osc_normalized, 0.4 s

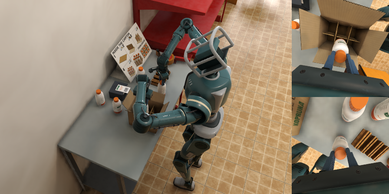R 362 -143 1002, 0 0 -100, 71 -71 0, 33. L 373 168 1125, -1 0 -100, -100 -1 1, 32. Base. Camera -48 1089 2432, 25 -58 -78, -92 -39 -1

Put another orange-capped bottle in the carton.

[0.000, 0.000, 0.000, 0.000, 0.000, 0.000, 0.80, 0.002, 0.001, -0.063, 0.000, 0.000, 0.000, 0.80, 0.000, 0.000, 0.000]
